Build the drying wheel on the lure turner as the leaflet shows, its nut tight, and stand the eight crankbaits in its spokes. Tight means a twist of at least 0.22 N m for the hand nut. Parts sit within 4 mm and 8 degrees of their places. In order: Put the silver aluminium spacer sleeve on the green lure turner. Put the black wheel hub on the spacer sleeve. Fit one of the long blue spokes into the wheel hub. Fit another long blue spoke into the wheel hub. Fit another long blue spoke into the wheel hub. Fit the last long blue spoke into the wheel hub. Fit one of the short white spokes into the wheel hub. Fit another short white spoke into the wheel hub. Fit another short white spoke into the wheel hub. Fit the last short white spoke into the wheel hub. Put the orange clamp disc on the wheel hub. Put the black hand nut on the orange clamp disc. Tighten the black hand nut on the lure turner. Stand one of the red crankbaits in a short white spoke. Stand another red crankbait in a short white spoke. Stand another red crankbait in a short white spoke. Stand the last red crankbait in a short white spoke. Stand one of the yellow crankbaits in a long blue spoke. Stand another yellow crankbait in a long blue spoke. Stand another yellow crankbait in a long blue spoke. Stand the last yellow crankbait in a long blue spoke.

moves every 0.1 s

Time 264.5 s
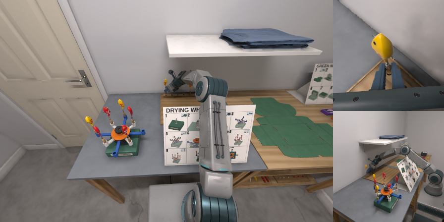C543 R498636452448573544564500577011e541563345

hold
hold
hold
R499496495501498500500
R497494490502496499500
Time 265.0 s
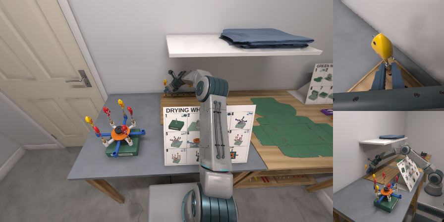C543 R497635450447573543562499578011e542562344

R494498481503492498500
R490504472504487496500
R486508461504482494500
R483508451504479493500
R481506445502477493500
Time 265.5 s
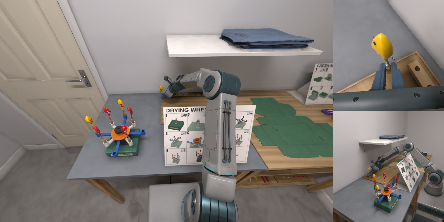C543 R490638431443575532536488592011e546554338

R482503443501476493500
R482500443499475493500
R482496442498475493500e492482482
R482492441497476494500e490481481
R483488440496476495500e492482481
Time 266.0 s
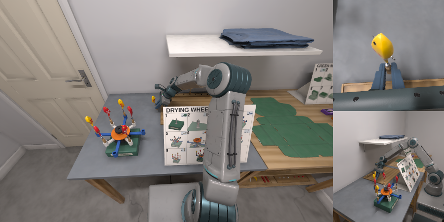C543 R480636399443582505491488599011e544544328

R486483441495476497500e493484482
R487480442494475498500e494485482
R487477442493475498500
R488474442493476499500
R490471443493476501500
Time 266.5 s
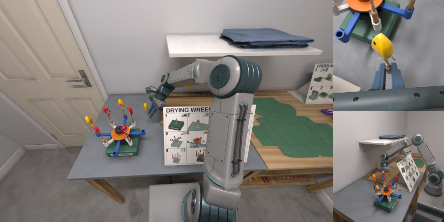C543 R473624368451583472448498586011e541536318

R492469445492477503500
R494471450492479504500
R495474456493481505500
R497480464495485505500
R499487473496489504500
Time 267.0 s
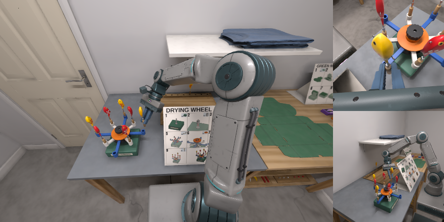C543 R470612346458576450424501565011e540531310

R499496483497492503500
R500503491
R500504496499498501500
hold
hold
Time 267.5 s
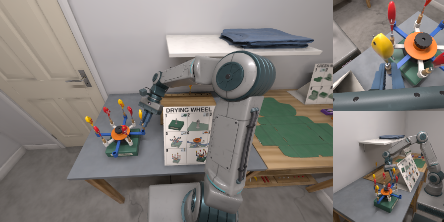C543 R470612341460573444419500558011e540531309

hold
R498501500
R496502499
R496503499
R497503499
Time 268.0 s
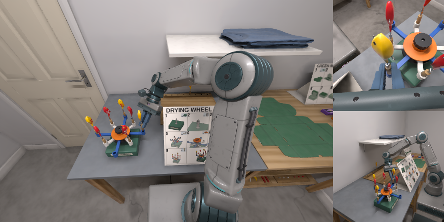C543 R469613340460573444419500558011e540531310

R499504500
R500505500
R501505500
R500505500
R500506500
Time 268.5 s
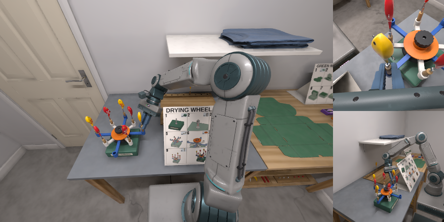C543 R469615340460573444419500558011e540532312

R500507500
R500507500
R500507500
R500507500
R500505500
